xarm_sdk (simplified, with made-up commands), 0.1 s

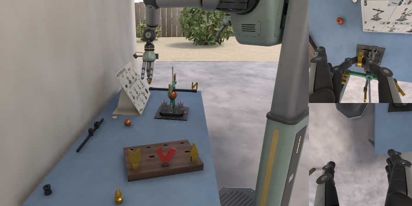R 460 -372 433, 0 0 -100, 76 65 0, 126, tips 0 -75 145, 23 74 147, 0 74 147, -23 74 147. L 610 194 257, -8 10 -99, 63 -77 -13, 4, tips 0 11 145, 23 -89 140, 0 -11 146, -23 -83 144. Base. Camera -440 1050 609, 71 -60 -36, -65 -76 -2
right.set_servo_cartesian([459.6, -372.2, 433.1, -179.8, 0.1, 130.2])
right.set_gripper_position(850)
right.move_thumb(0.0, -75.3, 145.1)
right.move_index(23.0, 73.7, 146.7)
right.move_middle(0.0, 73.7, 146.7)
right.move_ring(-23.0, 73.7, 146.7)
left.set_servo_cartesian([610.1, 193.7, 256.8, -172.7, -0.3, 39.4])
left.set_gripper_position(25)
left.move_thumb(0.0, 10.9, 144.5)
left.move_index(23.0, -88.6, 140.3)
left.move_middle(0.0, -10.6, 146.4)
left.move_ring(-23.0, -83.2, 143.6)
base.move(0.0, 0.0, 0.0)

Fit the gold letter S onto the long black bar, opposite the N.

right.set_servo_cartesian([459.7, -372.7, 433.1, -179.9, 0.1, 130.2])
left.set_servo_cartesian([634.2, 165.3, 250.0, -173.1, -0.5, 37.9])
left.set_gripper_position(0)
left.move_thumb(0.0, -5.5, 136.9)
left.move_index(23.0, -88.8, 140.4)
left.move_middle(0.0, 14.4, 132.9)
left.move_ring(-23.0, -88.4, 139.7)
base.move(0.1, -0.1, 0.0)
